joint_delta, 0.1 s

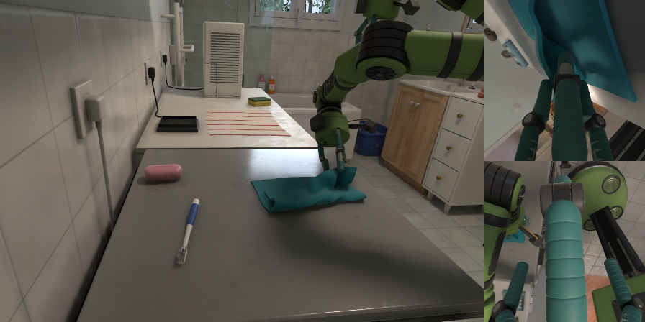R joints 122 4 -95 71 -59 98 -112, 452 38 288, 0 0 -100, 0 -100 0, 102. L joints 95 20 -124 79 102 -114 95, 417 264 41, -47 66 -58, 40 -43 -81, 31. Torso joints 697. Camera 212 927 338, 54 -74 -40, -80 -60 5

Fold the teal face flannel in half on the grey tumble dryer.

R501499500500500500501501 L519503544491506531491500
